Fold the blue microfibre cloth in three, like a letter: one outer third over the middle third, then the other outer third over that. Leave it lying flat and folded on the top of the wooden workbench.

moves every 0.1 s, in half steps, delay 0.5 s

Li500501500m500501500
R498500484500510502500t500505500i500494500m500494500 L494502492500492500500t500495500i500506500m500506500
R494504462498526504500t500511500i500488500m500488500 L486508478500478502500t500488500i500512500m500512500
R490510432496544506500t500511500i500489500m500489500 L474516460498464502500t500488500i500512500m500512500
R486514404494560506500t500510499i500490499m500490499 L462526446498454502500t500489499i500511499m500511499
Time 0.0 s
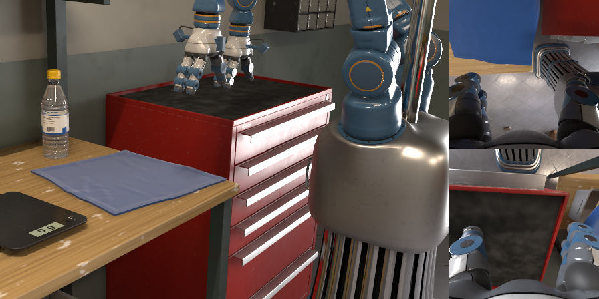C516 R513567654500600500446500416115t500428616i515570617m485570617e581478668 L492555574500600500554500584115t500572616i515429617m485429617e559465555

R484518388492564506500t500510499i500490499m500490499 L456534438498450502500t500490499i500511499m500511499
R482520386492562508500t500511500i500489500m500489500 L454538436498452502500t500489500i500511500m500511500
R482522386490562506500t500511500i500488500m500488500 L454542436498454504500t500488500i500512500m500512500
R484524386488560506500t500512500i500488500m500488500 L456544436498454504500t500488500i500512500m500512500
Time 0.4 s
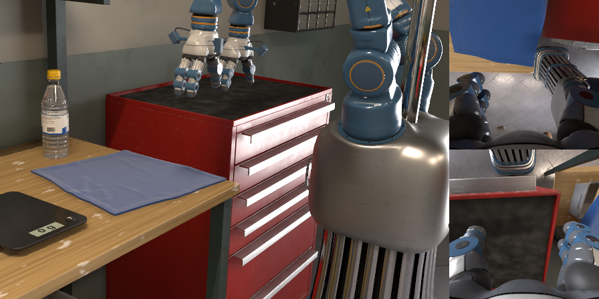C516 R512567648498600499434498425105t500435617i515563618m485563618e580478666 L490556570499600500544501590105t500565617i515437618m485437618e558465555

R484526388490558506500t500511500i500488500m500488500 L456544436498454504500t500488500i500511500m500511500
R482526388488558504500t500502500i500498500m500498500 L456546436498454504500t500497500i500503500m500503500
R482530388486558504500t500509499i500493499m500493499 L456548436498454506500t500490498i500508499m500508499
R484532390486560504500t500504500i500496500m500496500 L456550438498452506500t500497500i500503500m500503500
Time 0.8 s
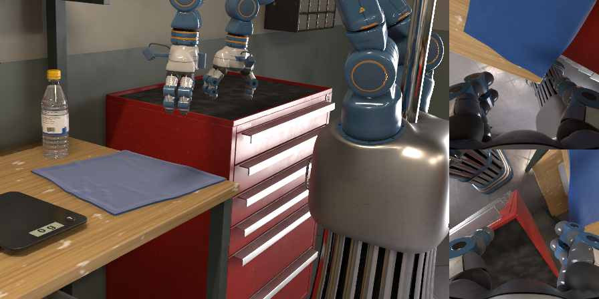C516 R508572624492600496407491464082t500447616i515551617m485551617e577479651 L480564557499600498508502600081t500553616i515450617m485450617e548469557

R486534392484562504500t500506499i500495499m500495499 L458550440498450506500t500492499i500506499m500506499
R484538394482566504500t500513497i500489498m500489498 L460550442500448506500t500500501i500500501m500500501
R488534416482558502500t500504500i500497500m500497500 L468542452500454506500
R492524444486542502500t500498501i500501501m500501501 L478530470500466504500i500499500m500499500
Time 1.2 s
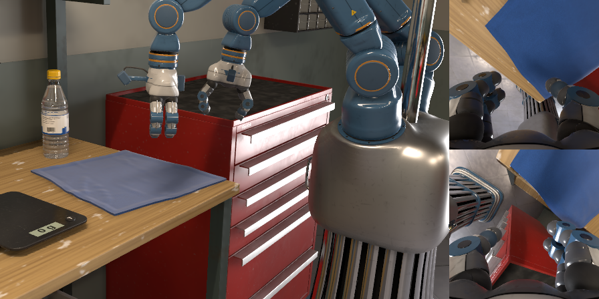C516 R503578598485599492401486510063t500456616i515542618m485542618e573485632 L470575543497600496472503596061t500543616i515459617m485459617e536476558

R496514472492524502500 L488514486498480502500
R500506492496510502500 Lt500501500
Rt500498500i500502500m500502500 L502500500500500502500
hold
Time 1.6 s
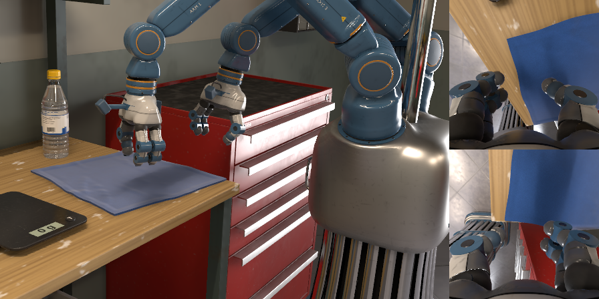C516 R499586575479597489418488556047t500465615i515534616m485534616e572496614 L460586530495600494437502578052t500537616i515463617m485463617e524488557

hold
R498510498 L496512500500500500500
R496530494500498500500 L492530498500498500500
R494548492500496500500 L492548494
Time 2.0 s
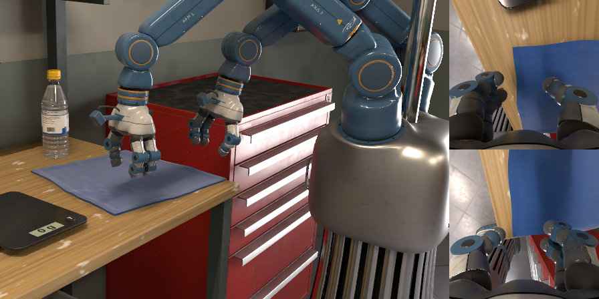C516 R498589569476596487429491570053t500461616i515537618m485537618e573501608 L458589527495600493428501569054t500539616i515463617m485463617e520493557

R494560490 L490558492500498500500
R496554492500498500500 L492552494500496500500
R498538496500498500500 L496538498
R500520498500498500500 L498520498
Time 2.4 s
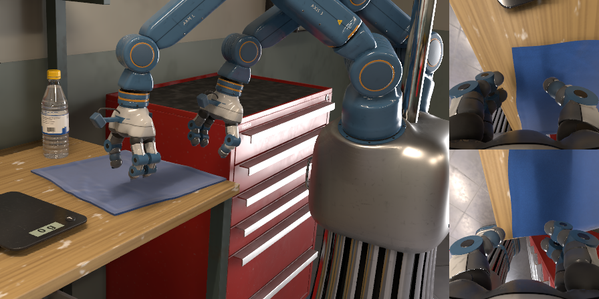C516 R498590569476596487428491569054t500461616i515537617m485537617e573501608 L457591527494600493428501569054t500539616i515463617m485463617e519493557

L500506500
R500500500
hold
hold
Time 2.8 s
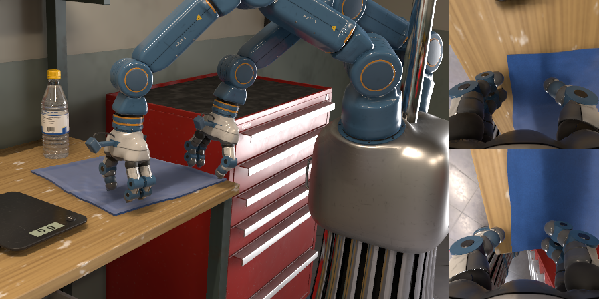C516 R497602567476596487427491568054t500461616i515537617m485537617e569510606 L455603525495600493426501568054t500539616i515463617m485463617e514502556

R500502500 L500500500
R502504500 L500502500
R502504500
R500504500 L502502500
R500506500 L502502500
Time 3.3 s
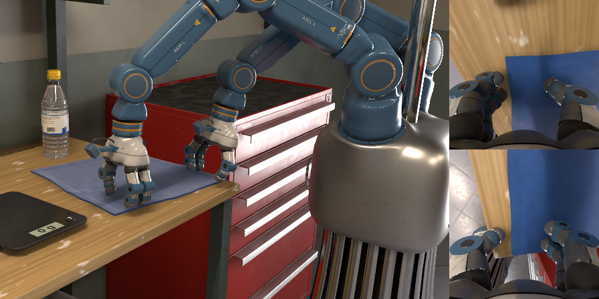C516 R497604567476596487426491567054t500461616i515537617m485537617e568512605 L455604525495600493426501568054t500539616i515463617m485463617e513503556

R500508500 L500502500
R500506500 L500502500
R500506500 L502504500
hold
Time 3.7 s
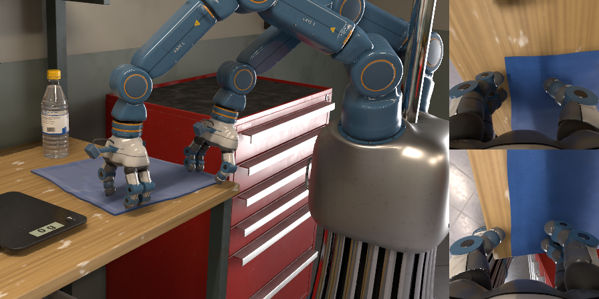C516 R497605567476596487426491567054t500461616i515537617m485537617e568512605 L455605525495600493426501568054t500539616i515463617m485463617e513504556

hold
hold
R502504500 L500500500
L500502500
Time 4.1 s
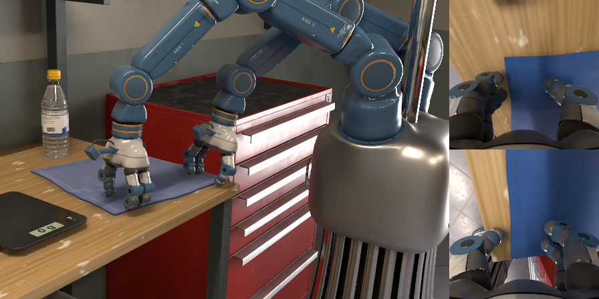C516 R497606567476596487426491567054t500461616i515537617m485537617e568513605 L455605525495600493426501568054t500539616i515463617m485463617e513504556

R502506500 L500504500
hold
R500508500 L500502498
L500502498
Rt500499501 L500502500
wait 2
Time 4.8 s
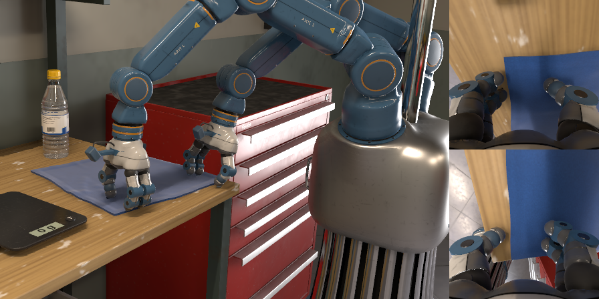C516 R497607567476596486426491567053t500462616i515537617m485538617e568513605 L455606525495600493426501568054t500539616i515463617m485463617e513505556

Rt500498501
Rt500498500 L500502498
L500504498
hold
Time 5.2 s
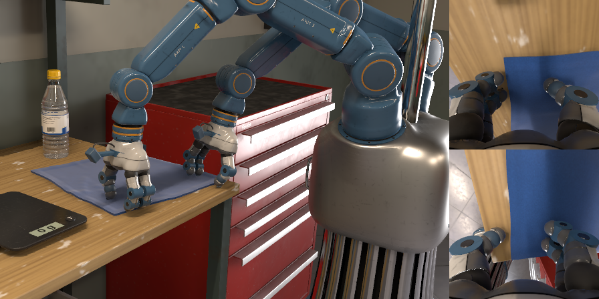C516 R497607567477596486426492567053t500462616i515537617m485538617e567514606 L455607525495600493426501568054t500539616i515463617m485463617e513505556

R502506500 L500502500
hold
Rt500498501 L500504500
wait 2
R500508500t500502501i500496500m500497500 Lt500496499i500503500m500503500
Rt500505500i500495500m500495500 L498502502t500495500i500504500m500504500
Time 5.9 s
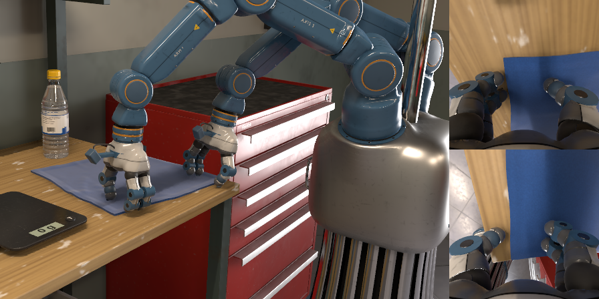C516 R497607567477596486426492567054t500461615i515537617m485538617e567514606 L455607525495600493426501568054t500539616i515463617m485463617e513505556

R498506502502500502500i500495500m500495500 L496502502t500495500i500504500m500504500
R494506506504500502500t500505500i500495500m500495500 L494502502t500495500i500504500m500504500
R494506506504500504500t500505500i500495500m500495500 L494504504t500495500i500504500m500504500
R494506506t500505500i500495500m500495500 L496504504t500495500i500504500m500504500
R494508506504500502500t500505500i500495500m500495500 L496502502t500496500i500504500m500504500
R494506506504500502500t500505500i500495500m500495500 L494504502t500495500i500504500m500504500
R494506508504500504500t500505500i500495500m500495500 L494504504t500495500i500504500m500504500
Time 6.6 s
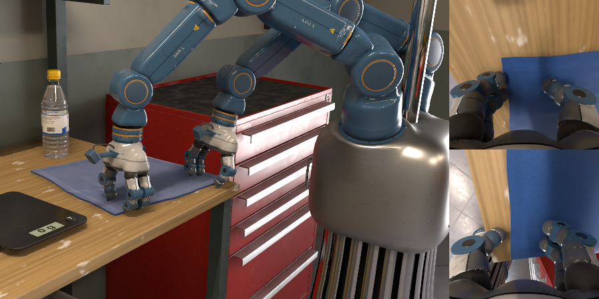C516 R497607567476596486426492567049t500463616i515534617m485535617e567514606 L455607526495600493426501568048t500536616i515465617m485465617e512505556

R494506508504500504500t500505500i500495500m500495500 L496504504498500498500t500496500i500504500m500504500
R494508506506500504500t500505500i500495500m500495500 L496506504t500496500i500504500m500504500
R494506506506500504500t500505500i500494500m500495500 L496506504t500496500i500504500m500504500
R494506506504500504500t500505500i500494500m500495500 L496504504t500496500i500504500m500504500
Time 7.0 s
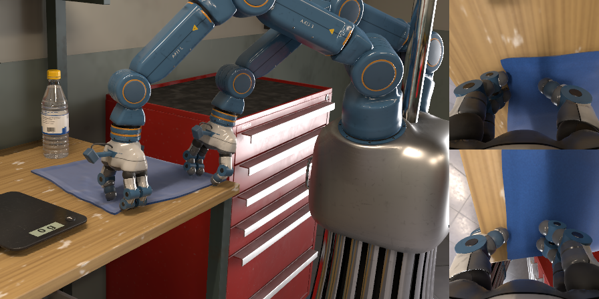C516 R496607568475596487426490567039t500467616i515529618m485529617e567514605 L454607527494600493426500568039t500531616i515469617m485469617e512506556

R494508506504500506500t500504500i500494500m500494500 L496504504i500504500m500505500
R494508506506500506500t500504501i500494500m500494500 L496506504t500496501i500505500m500505500
R496506506t500504501i500494500m500494500 L496506504m500505500
R494506506t500504501i500493502m500494500 L496506504t500497501i500505500m500505500
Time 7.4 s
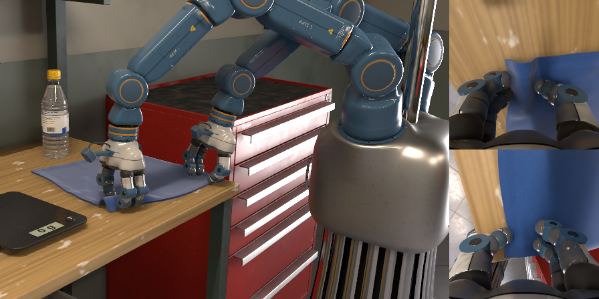C516 R495607569473596489427487567029t500472616i515524618m485524618e568514604 L453608527495600493426501568030t500526615i515473617m485473617e511507557

R492508508t500505500i500492502m500493502 L496506504t500496501i500505500m500505500
R494508506t500505500i500491500m500493502 L496506504t500496501i500505500m500505500
R496506506t500505500m500492500 Lt500496501i500505500m500505500
Rt500505500 L498506502t500496501i500505500m500506501
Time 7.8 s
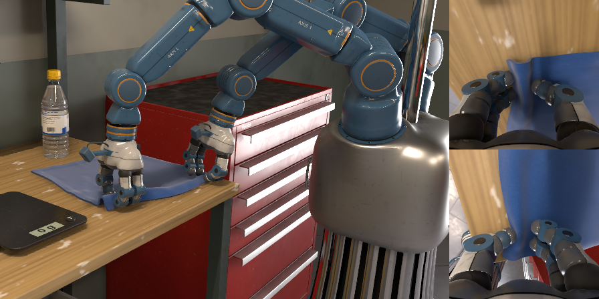C516 R494607570470595492427483566018t500478615i515518618m485519618e569514603 L452608528495600492426501568022t500521615i515477617m485477617e511507558

Rt500505500i500496498 Lt500495500i500507502m500507502
R498506500t500506500i500497499 Lt500495500i500507502m500507502
Rt500501499 Lt500494499i500508500m500507500
Rm499502501 Lt500494499
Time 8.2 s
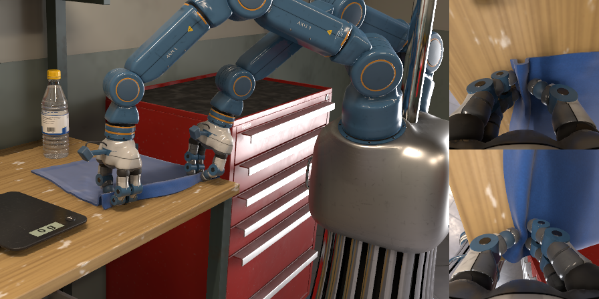C516 R493607571470595493427482566006t500483616i515512621m485511619e568515603 L451608529495600492426501568011t500516615i515482618m485482618e511508559

Lt500498499i500506498m500499500
Rt500505498i500501500m499501500
R498498502498500498500t500507497i500499499m499499499 L498502500498500498500
R496484504496500496500t500509496i500497499m499497498 L496488502496500496500
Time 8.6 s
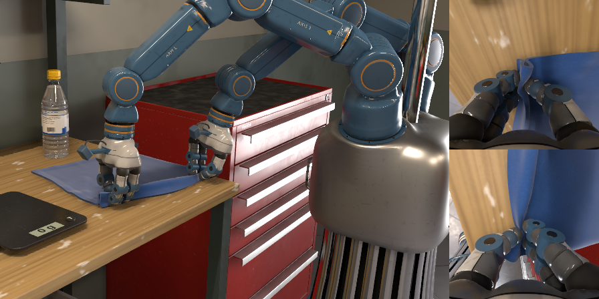C516 R493607571469595493427481566000t500487617i515507619m486508619e568515603 L451607529495600492426502568002t500512617i515487620m485489620e511508559

R490464510494500492500t500509496 L490468506492500494500t500496498i500501500m500501500
R484446518490500490500m500495498 L484450512490500490500t500494497i500503499m500503499
R476446526486500488500 L476448520488500488500t500491495i500505497m500506497
R466458534486500484500 L468460528486498486500t500491495i499507497m500507497
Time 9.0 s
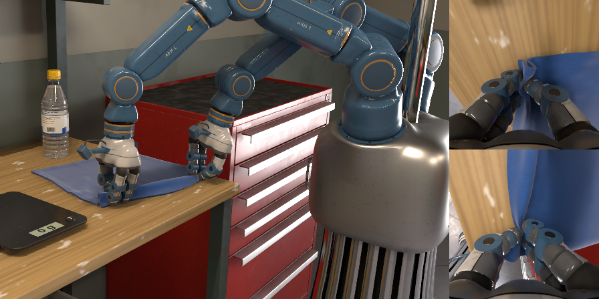C516 R492607571469595493427481566000t500486616i515506619m485508619e568515603 L451607529495600492426502568000t500512617i515490621m485490620e511508559

R456478540486500484500 L460480532484498484500
R454502542484500486500 L458502534484500484500
R456520540482502490500 L462522534484504492500
R458532540480504500500 L466536532484506504500
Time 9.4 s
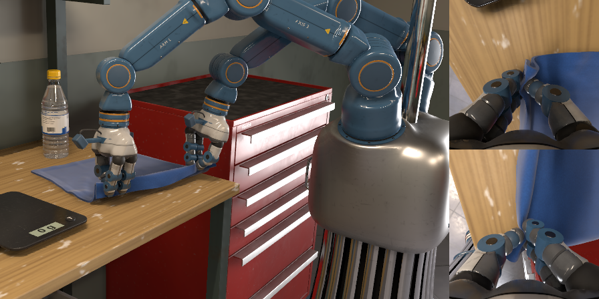C516 R490599573474596488427489567000t500489616i516507619m484509619e566511609 L448601531501599487427509567000t500512617i516490621m484489620e510507563

R466532534484504506500i499496498 L472534528488506510500
R476524524492504508500 L478526522494504510500
R486514514498502508500 L486514512498504508500
L496506502
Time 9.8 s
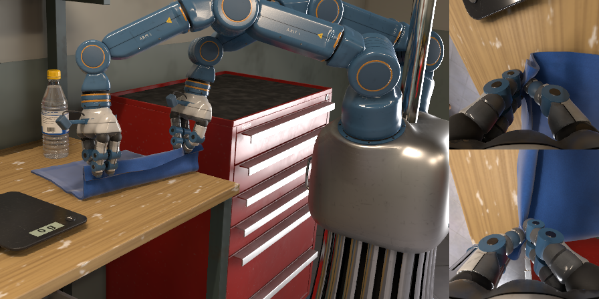C516 R481594582485596477426505567000t500489616i516508619m484508620e558517621 L440596538512596476428525565000t500511617i516490620m484490620e505519570

hold
R502500500
hold
R500500500504500502500t500504497i499497499m501497499 L498500500504498502500t500494496i500505498m501504498
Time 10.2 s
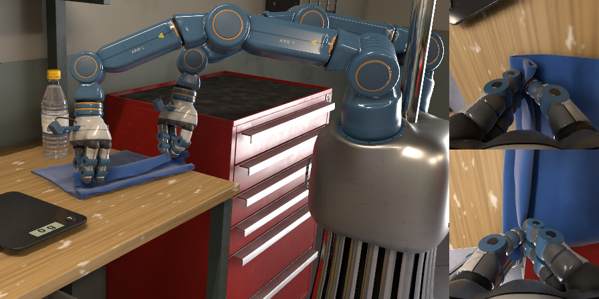C516 R474601589482593467428511569000t500490616i516507619m484508620e553526629 L434603545507594467430528565000t500511617i516490620m484490620e503527576

R498500502512500506500t500496499i499505501m501505500 L498500502512498506500t500503498i500497499m501496499
R494502506518500508500t500487500i499514499m501514499 L496500506518498508500t500512499i500488498m501487498
R490504508518498508500t500485501i499517498m501516499 L492500508518498508500t500515499i499485497m501485498
R486506512518498508500t500485500i500517497m500516498 L488500514518498508500t500516499i499483497m500484499
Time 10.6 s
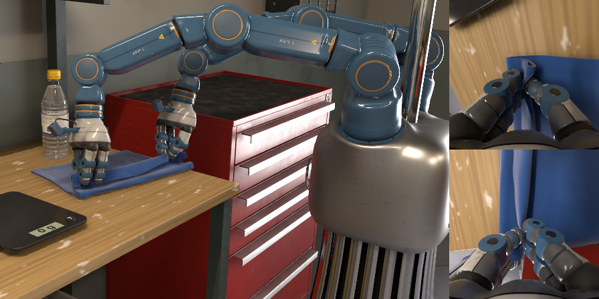C516 R473602590480592467428509569000t500490616i516508619m484508620e553525630 L433603545505594467430527566000t500511617i516490620m484490620e503527576

R482506516518500510500t500491500i500511498 L484500518520498510500t500509500i500489499m500490499
R480506518518500510500i500508499m500506499 L482500520520498510500t500504500
R478502520518498512500t500499500i500504500 L480498522518498508500
R476500522514498514500 L478500524514500508500i500499500
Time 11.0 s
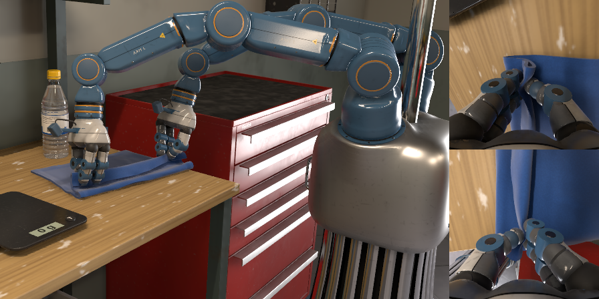C516 R472602591477594475428501569001t500487616i516510620m484510619e554525627 L433604546502597475428519567002t500514616i516489620m484489619e503525574

R474498524504500512500 L476500526506500508500
R476492524498500510500 L474492524500500508500
R478484524498500508500 L476482520500500510500
R484468518498500506500 L482468516500500510500
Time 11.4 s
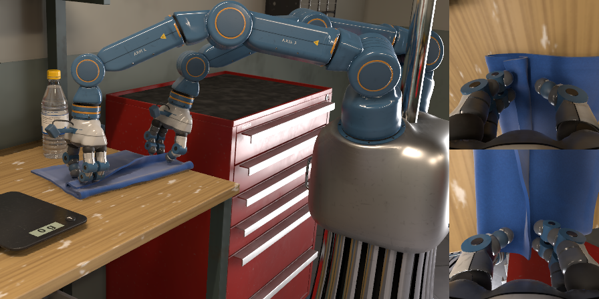C516 R468603594471595487428487568028t500473616i515523617m485524617e554529623 L429604550495599489426504568029t500527616i515475617m485475617e503524570

R488452512498500506500 L486452512500500508500
R492456508 L490454506
L496478502
R498496500
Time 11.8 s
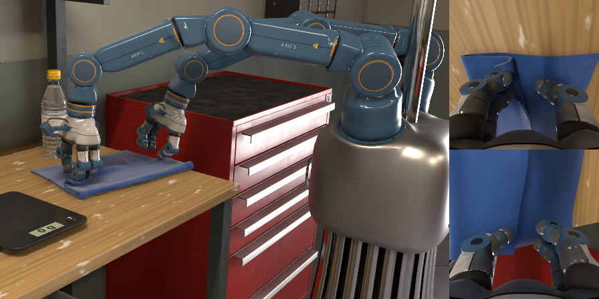C516 R463603599463593492429477566030t500473616i515525617m485525617e554529624 L424603555490599495426496567030t500527616i515474617m485474617e503528570

hold
hold
hold
hold
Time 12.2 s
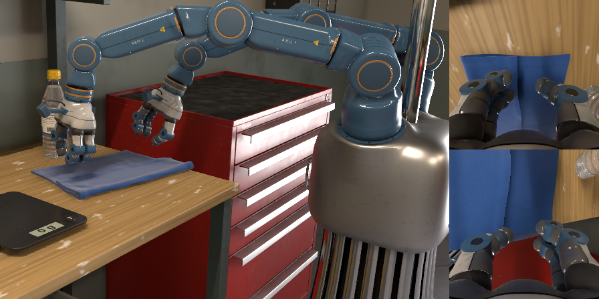C516 R460595603459591491430475566030t500473616i515525617m485525617e554525626 L420595558484599495427492567030t500527616i515474617m485474617e504524571

R502500498
hold
R502498500 L502498500
hold
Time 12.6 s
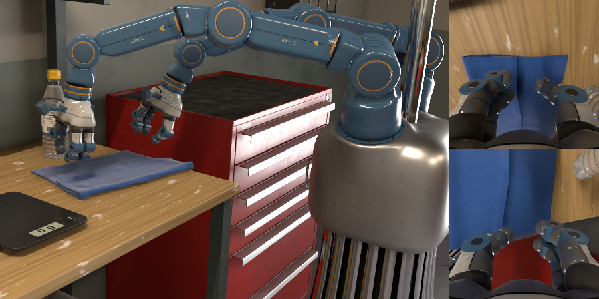C516 R459594603459591491430475567030t500473616i515525617m485525617e554525626 L420594558484599495427492567030t500527616i515474617m485474617e504524571

hold
R516508480498500496500 L516510488498500494500
R530520458496500490500 L530522476496500488500
R540532444496500488500 L540532468494500486500
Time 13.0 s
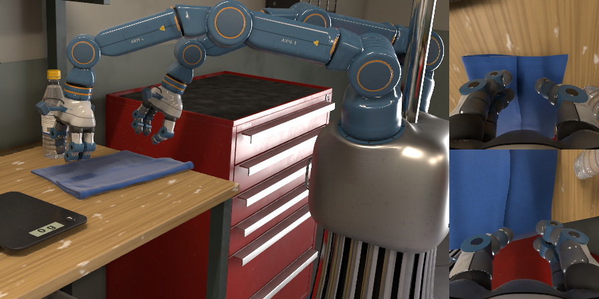C516 R460594603459591491430475567030t500473616i515525617m485525617e554525626 L420594558484599495427492567030t500527616i515474617m485474617e504524571

R542540442496500488500 L542542466494500484500
R534536456496500490500 L532536474496500488500
R520526474496500494500 L520526482496500492500
R510518488498500496500 L510518492498500494500
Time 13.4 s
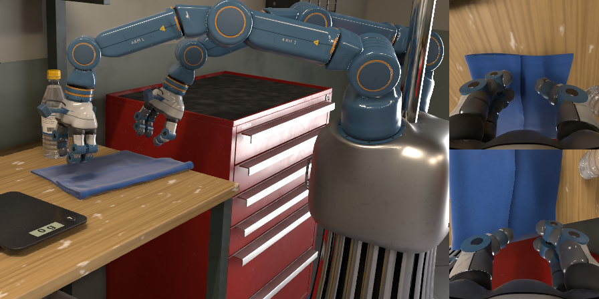C516 R462596600462592490429478567030t500473616i515525617m485525617e555524625 L422596556487599494426495567030t500527616i515474617m485474617e504523571

R504516496 L504516498
hold
L500502500
Rt500499500
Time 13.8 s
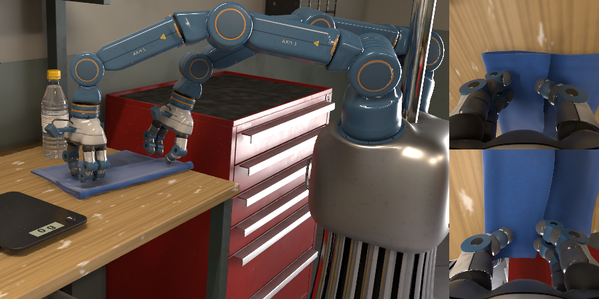C516 R469603589469594487428485567030t500473616i515525617m485525617e556527620 L430604550497599490426504567030t500527616i515474617m485474617e503525570

R500502500
hold
hold
R500502500 L502502500t500500501
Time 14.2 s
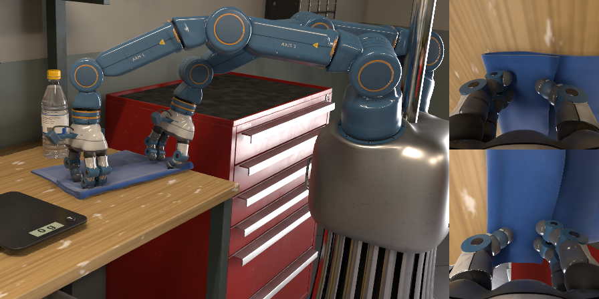C516 R470606588470594486427487568029t500474616i515525617m485525617e556530620 L431606549499599490426506567030t500527616i515474617m485474617e503527569

L502504500
R500504500t500499501
hold
Rt500498501 L500506500
hold
R500504500 Lt500501500
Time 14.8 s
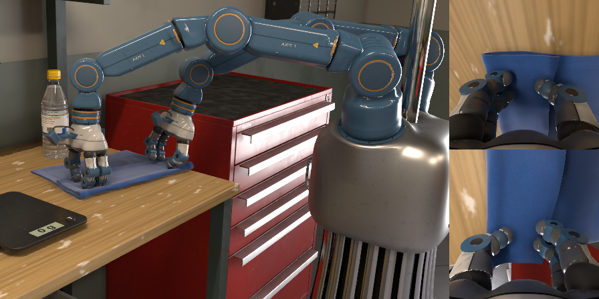C516 R470606588470594486427487567030t500473616i515525617m485525617e555530620 L431606549499599490426506567030t500527616i515474617m485474617e503527569

hold
Lm500501500
hold
Lt500502500
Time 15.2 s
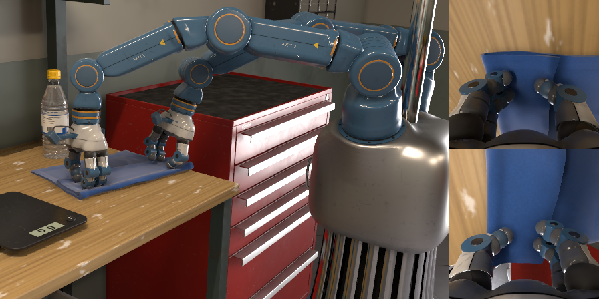C516 R470606588470594486427487568030t500473616i515525617m485525617e555530620 L430606549498599490426506567030t500526616i515474617m485474617e503527569

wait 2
R504504494 L504504494t500502501
R512504486 L508504482
R522502476 L514504468t500501501
R530502466t500497501 L520504456m500499501
R532504460 L526504450
R532504458 L528504452t500499500
R530502454500502500500 L528504454498502500500
R530504454 L528504452
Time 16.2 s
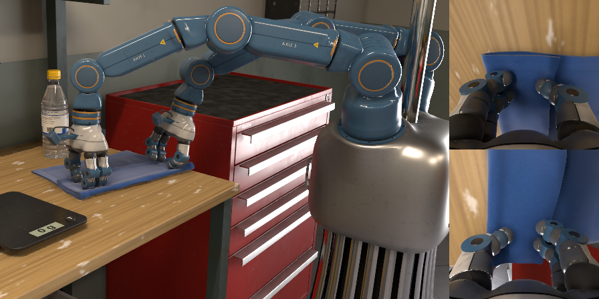C516 R471606587470594486427487568029t500474616i515525617m485526617e556529619 L431607548499599490426506568031t500528616i515474617m485475617e503527569

R530504454t500496501 L528504450t500499500
R530504454 L528504452m501499500
R528504460m499500500 L526504458t500499500
R522504470 L520502468
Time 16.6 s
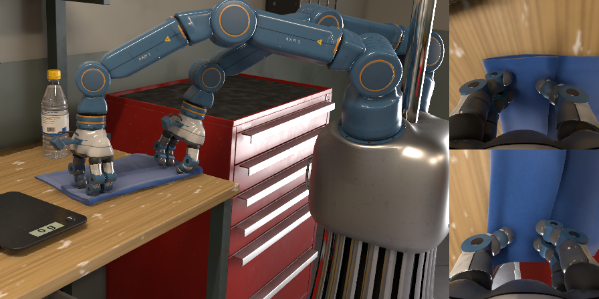C516 R477606579470594486427487568029t500474616i515525617m485526617e559524614 L436606539499600490427506568031t500528616i515474617m484475618e505522565

R514504482 L512502480t500499500m501498500
L504504490
hold
hold
